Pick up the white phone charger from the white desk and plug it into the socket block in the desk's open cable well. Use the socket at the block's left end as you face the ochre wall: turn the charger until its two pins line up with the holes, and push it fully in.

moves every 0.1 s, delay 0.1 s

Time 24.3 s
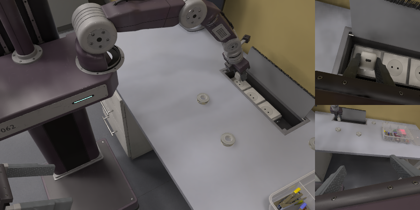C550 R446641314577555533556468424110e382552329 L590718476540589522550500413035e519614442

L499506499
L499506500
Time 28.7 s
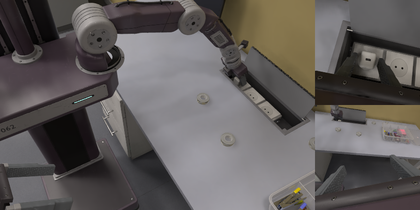C550 R446641314577555533556468424110e382552329 L589721475540589523549500413052e519614442

L492467495
L488464493499499501540
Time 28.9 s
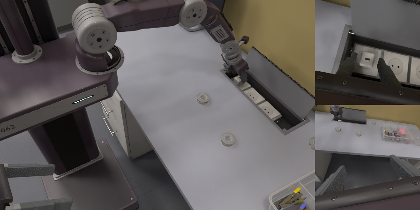C550 R446641314577555533556468424110e382552329 L588714475541588523549500413053e519606442

L482463490499499501531
L478464488500500501517
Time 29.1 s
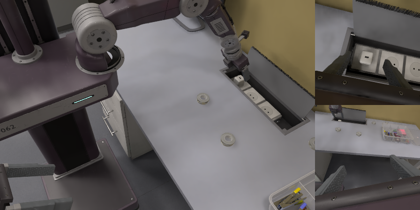C550 R446641314577555533556468424110e383552329 L585707473540589523550500413097e518596441

L477466487
L478470487
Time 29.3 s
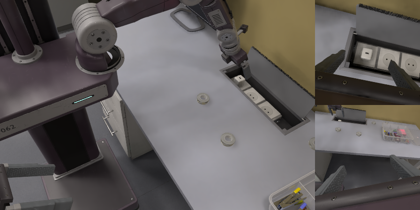C550 R446641314577555533556468424110e383552329 L581699471540589523549500413110e515587440

L482478490
L487486493
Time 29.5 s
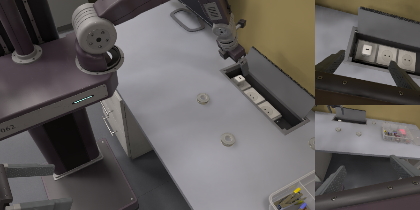C550 R446641314577555533556468424110e383552329 L577693469540589522549500413110e513581438

L492493496
hold
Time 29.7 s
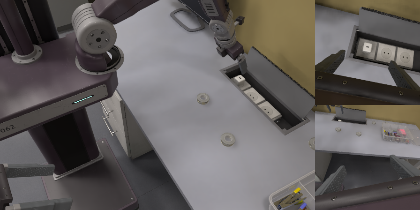C550 R446641314577555533556468424110e383552329 L575690468540589523549500413110e512579438

hold
hold
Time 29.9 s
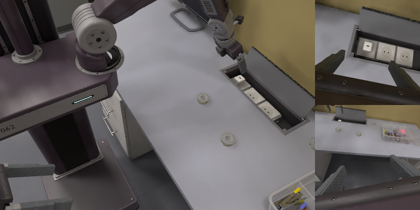C550 R446641314577555533556468424110e383552329 L575690467540589523550500413110e512579438

hold
hold
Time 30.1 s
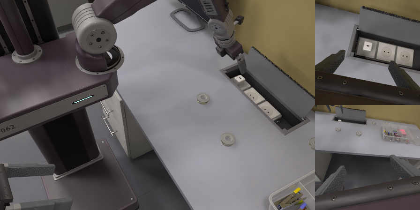C550 R446641314577555533556468424110e383552329 L575690467539589523550500413110e512579438

hold
hold
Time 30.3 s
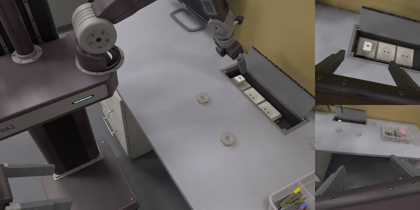C550 R446641314577555533556468424110e383552329 L575690467539589523550500413110e512579438

hold
hold
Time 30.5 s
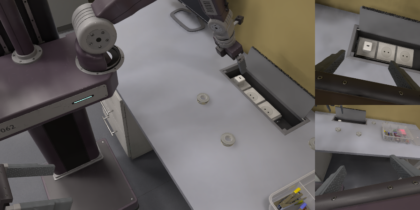C550 R446641314577555533556468424110e383552329 L575690467539589523550500413110e512579438

hold
hold
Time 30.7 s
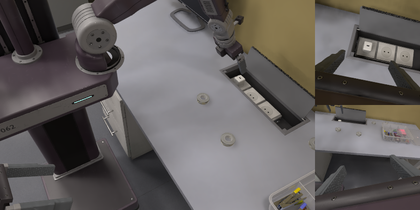C550 R446641314577555533556468424110e383552329 L575690467539589523550500413110e512579438

done
